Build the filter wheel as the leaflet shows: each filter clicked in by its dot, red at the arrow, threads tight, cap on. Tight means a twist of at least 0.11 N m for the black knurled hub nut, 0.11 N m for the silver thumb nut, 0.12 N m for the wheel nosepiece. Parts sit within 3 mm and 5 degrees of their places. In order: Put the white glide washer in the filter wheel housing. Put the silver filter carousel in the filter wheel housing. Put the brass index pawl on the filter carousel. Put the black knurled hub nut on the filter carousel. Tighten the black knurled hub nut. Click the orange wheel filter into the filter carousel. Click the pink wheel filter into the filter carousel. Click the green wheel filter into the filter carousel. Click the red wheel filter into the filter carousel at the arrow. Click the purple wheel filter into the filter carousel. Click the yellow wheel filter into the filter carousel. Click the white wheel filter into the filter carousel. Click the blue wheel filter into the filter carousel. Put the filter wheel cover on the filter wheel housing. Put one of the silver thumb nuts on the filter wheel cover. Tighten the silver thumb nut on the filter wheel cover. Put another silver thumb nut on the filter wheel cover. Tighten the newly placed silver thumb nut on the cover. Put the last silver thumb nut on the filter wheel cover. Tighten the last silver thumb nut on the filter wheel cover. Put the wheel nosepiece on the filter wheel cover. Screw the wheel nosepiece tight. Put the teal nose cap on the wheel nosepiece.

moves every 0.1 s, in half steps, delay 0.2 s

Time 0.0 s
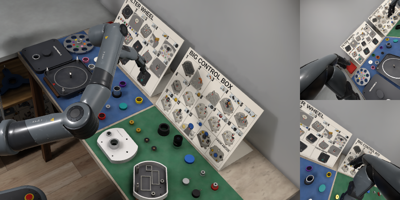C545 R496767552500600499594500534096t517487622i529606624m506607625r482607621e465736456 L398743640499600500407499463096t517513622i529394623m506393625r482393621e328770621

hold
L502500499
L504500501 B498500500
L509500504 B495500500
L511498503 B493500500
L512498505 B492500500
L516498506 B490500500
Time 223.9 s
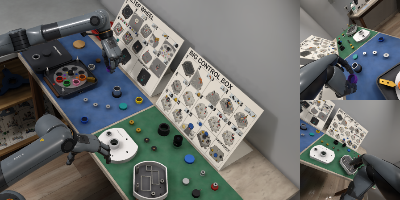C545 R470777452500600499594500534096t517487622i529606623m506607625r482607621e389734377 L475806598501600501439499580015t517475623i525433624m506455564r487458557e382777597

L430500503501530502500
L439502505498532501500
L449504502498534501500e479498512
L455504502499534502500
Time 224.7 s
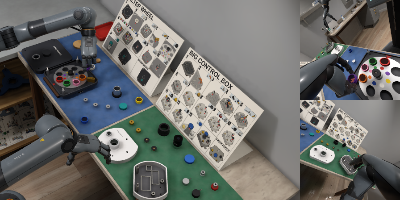C545 R470777452500600499594500534096t517487622i529606623m506607625r482607621e389733377 L450806599500600501482499598015t517475623i525433624m506455564r487458557e367781606

L466500503499532502500e488474510
L466502503501532502500e488476510
L465502501500532500500e489478511
L463500502500532500500e487476512
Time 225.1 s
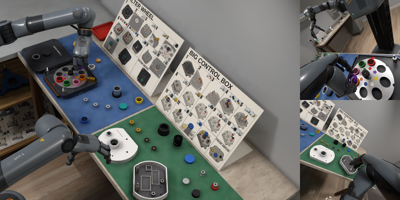C545 R470777452501600499594500534096t517487622i529606623m506607625r482607621e389734377 L443806599500600501507499600015t517475623i525433624m506455564r487458557e364776609

L463498502500532500500e486474510
L463496502501532502500e488474508
L463500500501532502500e486476508
L463504500500534500500e484476509
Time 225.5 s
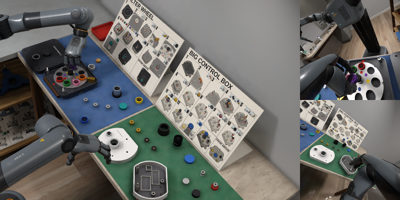C545 R470777452501600499594500534096t517487622i529606623m506607625r482607621e389734377 L435806600501600501531499595015t517475623i525433624m506455564r487458557e361771611

L465502501498532501500e486474508
Re500502500 L468500503499530502500e487474506
L469502502501528502500e487478506
L473506501500526500500e489476505
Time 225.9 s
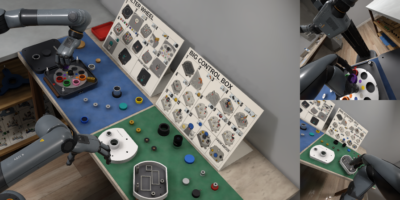C545 R470778451500600499594500534096t517487622i529606623m506607625r482607621e389735377 L427807600501600500553499585015t517475623i525433624m506455564r487458557e357766613

L475518501500522500500e488482503
L481524497500518500500e490484503
L485530498500512500500e492488502
L490532501500506500500e494496502
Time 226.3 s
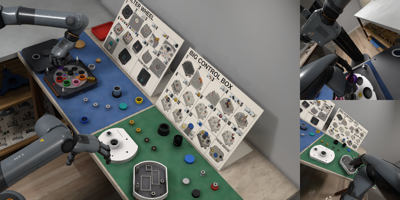C545 R470777452500600499594500534096t517487622i529606623m506607625r482607621e389734377 L422809600501600501567499574015t517475623i525433624m506455564r487458557e355761614

L496528501
L500522500
L502516499
L502510499
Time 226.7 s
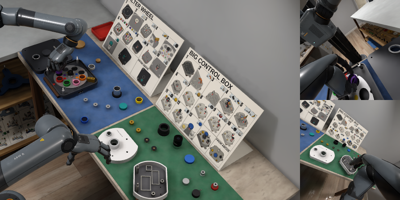C545 R470777452501600499594500534096t517487622i529606623m506607625r482607621e389733377 L420816600501600500571499571015t517475623i525433624m506455564r487458557e353760615

L500504500
hold
hold
L500500500
L500502500
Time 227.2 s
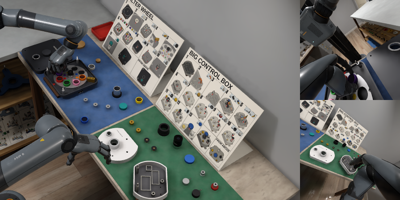C545 R470777452501600499594500534096t517487622i529606623m506607625r482607621e389733377 L420817600501600500571499571015t517475623i525433624m506455564r487458557e354761614

hold
L502502499
L502502499
L502502499
L500504500
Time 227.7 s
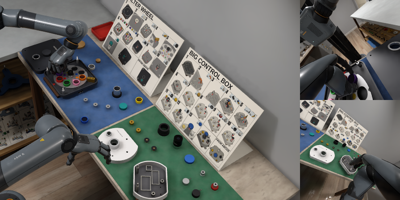C545 R470777452501600499594500534096t517487622i529606623m506607625r482607621e389733377 L421818600501600500571499571015t517475623i525433624m506455564r487458557e354762614

L500504500
L500504500
L502506499
L500500500
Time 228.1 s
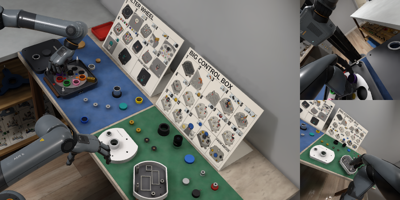C545 R470777451501600499594500534096t517487622i529606623m506607625r482607621e389733377 L421818600501600500571499571015t517475623i525433624m506455564r487458557e354762614

hold
hold
hold
hold
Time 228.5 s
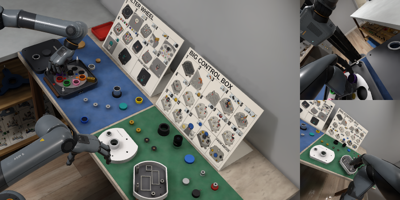C545 R470777452500600499594500534096t517487622i529606623m506607625r482607621e389733377 L421818600501600501571499571014t517475623i525433624m506455564r487458557e354762614

hold
Lt500494499i499505500r500499500
L502500499t500497500i500502500
Lt500501500i500500499r500501500
Lt500502500i500499499r500501500
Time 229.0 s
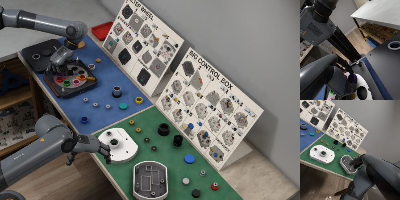C545 R470777452501600499594500534096t517487622i529606623m506607625r482607621e389733377 L421818600501600501571499571014t517475623i525432625m506455564r486457557e354762614

Lt500502500i500499500
Lt500502500i500498500
Li500499500
L500496500t500502500
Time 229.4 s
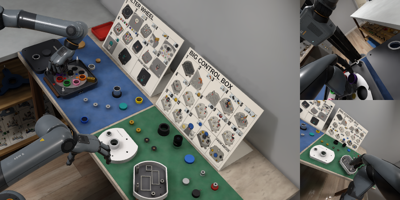C545 R470777452501600499594500534096t517487622i529606623m506607625r482607621e389733377 L421818600501600500571499571017t517476623i526430624m506455564r487458557e354762614

L500488500t500499500i500500501m500501509r500502507
L500482500t500496500i500503501m500501511r500502510
L499482498
L501488496
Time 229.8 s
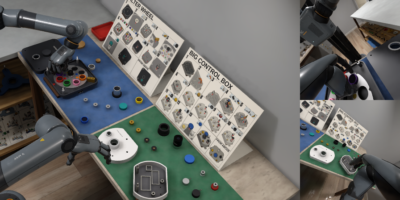C545 R470777452500600499594500534096t517487622i529606623m506607625r482607621e389733377 L421817600501600500571499571018t517477623i526429625m506456569r487460561e354762614

Lt500494499i499507498m500500499r500499499
Lt500501500i500502499m500500501r500500501
Lt501498499i500504499m500501500r500500499
Lt500499501i500501501m500500501r500500501
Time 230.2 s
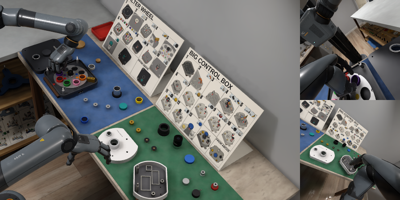C545 R470777451501600499594500534096t517487622i529606623m506607625r482607621e389733377 L421815599501600500571499571009t517471623i525436624m506456574r487460566e354761614

Lt500497501i500502501
Lt500497501i500503501
Lt500498500i500502500
Lt500493498i499507498m500500498r500500498
Lt500498500i500501500m500500501r500501500
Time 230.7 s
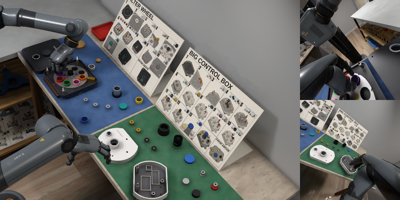C545 R470777452501600499594500534096t517487622i529606623m506607625r482607621e389733377 L421815599501600500571499571006t517470624i525438625m506456575r487460567e354761614

Lm500500501r500500501
Lr500500501
Lt500501500
hold
hold
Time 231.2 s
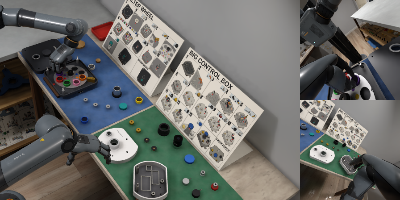C545 R470777452501600499594500534096t517487622i529606623m506607625r482607621e389733377 L421815599501600500571499571003t517467624i525440625m506456575r487460567e354761614

hold
L500502500
L500504500
L500504500
L500504500
L498504501
L499506502
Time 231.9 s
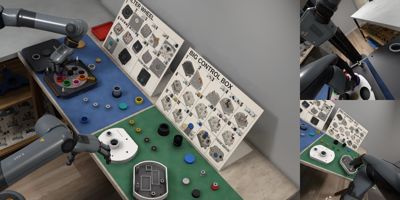C545 R470777452501600499594500534096t517487622i529606623m506607625r482607621e389733377 L421816599501600500571499571003t517468624i525440625m506456575r487460567e354761614

L501506502
L501508502
L500510500i500499500
L500512500
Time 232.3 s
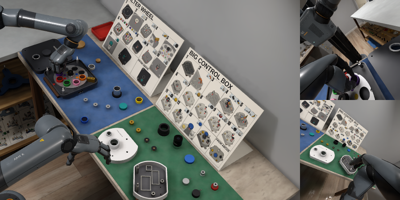C545 R470777451501600499594500534096t517487622i529606623m506607625r482607621e389733377 L421816599501600500571499571003t517468624i525440625m506456575r487460567e354761614

L501500502
hold
hold
hold
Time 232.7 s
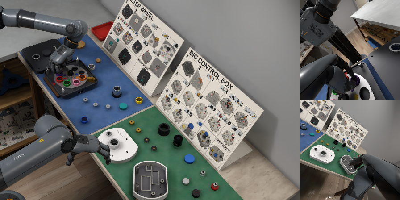C545 R470777451501600499594500534096t517487622i529606623m506607625r482607621e389733377 L421816599501600501571499571003t517468624i525441625m506456575r487460567e354761614

hold
hold
L500494500
L501486498
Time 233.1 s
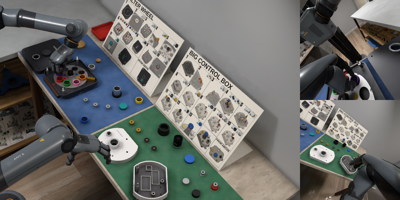C545 R470777451501600499594500534096t517487622i529606623m506607625r482607621e389733377 L421816599501600500571499571003t517468624i525440625m506456575r487460567e354761614

L501474498
L501464498500496500500t500501500
L509462495500488500500
L519468495500478500500t500501500i500499500
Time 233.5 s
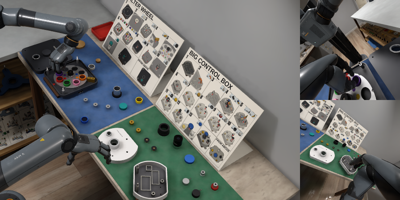C545 R470777452501600499594500534096t517487622i529606623m506607625r482607621e389733377 L421813599501600500571499571003t517468624i525440625m506456575r487460567e354760614

L529478494500472500500t500501500
L533488491500468500500t500501500i500498500
L537494490500464500500t500501500
L535496492500464500500t500502500i500498500
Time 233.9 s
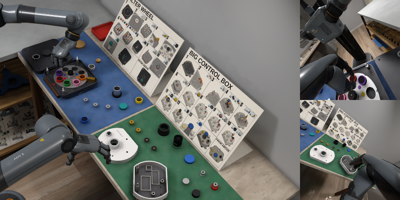C545 R470777452501600499594500534096t517487622i529606623m506607625r482607621e389733377 L425806598501600501560499580005t517469624i525439625m506456575r487460567e356759614

L535496492500466500500
L533496491499466498500t500502500i500498500e506494498
L533498491499464498500i500499500e502492499
L533500491500466500500t500501500i500499500
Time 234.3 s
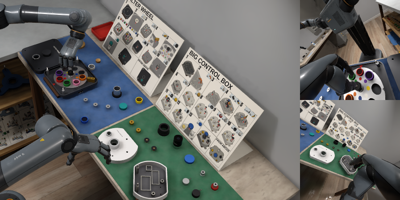C545 R470777452501600499594500534096t517487622i529606623m506607625r482607621e389733377 L432805596500600501537499593008t517470624i525437625m506456575r487460567e358759613

L535500490500466500500t500501500i500499500
L533500491499464498500t500502500i500498500
L533500491499464498500
L531498491499466498500t500502500
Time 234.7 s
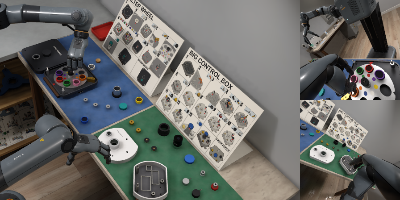C545 R470777452501600499594500534096t517487622i529606623m506607625r482607621e389734377 L440805594500600501511499599009t517472624i525435625m506456575r487460567e360758612

L531498491499466498500i500499500
L531498491500466500500t500501500i500499500
L531498491500466500500t500501500i500499500
L533498491499466498500t500502500i500498500
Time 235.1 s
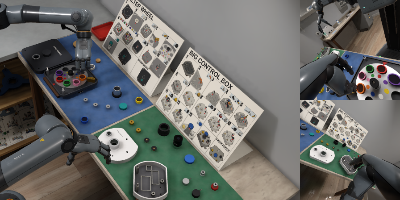C545 R470777452501600499594500534096t517487622i529606623m506607625r482607621e389734377 L447805592500600501484499599012t517474624i525434625m506456575r487460567e359759613

L535498490499464498500e500490500
L539500489502464499500t500502500i500498500
L540500489502466499500
L544500486499466498500t500502500i500498500
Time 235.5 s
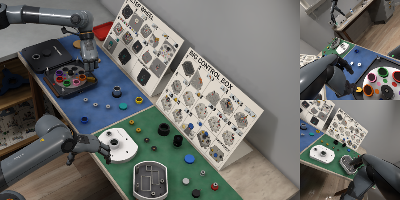C545 R470777452500600499594500534096t517487622i529606623m506607625r482607621e389734377 L454804590500600500459499591015t516475624i525432625m506456575r487460567e360758612

L557502482499466498500i500499500
L570504476500466500500t500502500i500498500
L580506474500468500500i500499500
L582510473502468499500t500502500i500498500
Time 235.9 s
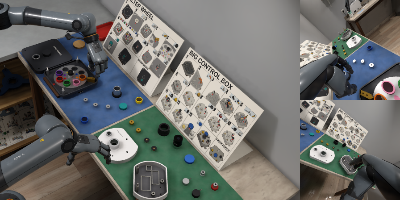C545 R470777452501600499594500534096t517487622i529606623m506607625r482607621e389734377 L464805587499600501437499577018t516477624i526430625m506456575r487460567e364758611

L582510473501468498500i500499500e557498465
L580508474501468498500t500502500i500498500e555496460
Re500502500 L580508475501468498500e559498452
L584510474502468499500t500502500
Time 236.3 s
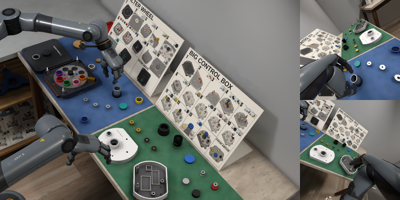C545 R470777452500600499594500534096t517487622i529606623m506607625r482607621e389733377 L482806581498600500420499560021t516479624i526428625m506456575r487460567e376758604

L584504474501470498500i500499500
L576508475501472498500i500499500
L567516479501474498500
L555530482502478499500
